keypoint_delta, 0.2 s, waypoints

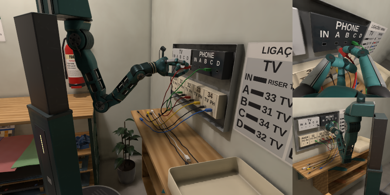R 198 106 853, 94 -5 -33, -30 32 -90, 21, tips 0 30 106, 11 7 152, -12 7 152. Base. Camera 493, 0 30 95, 100 -1 0

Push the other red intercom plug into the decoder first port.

R520506506491499469495483495t500500499i489494494m511494494 B500500500
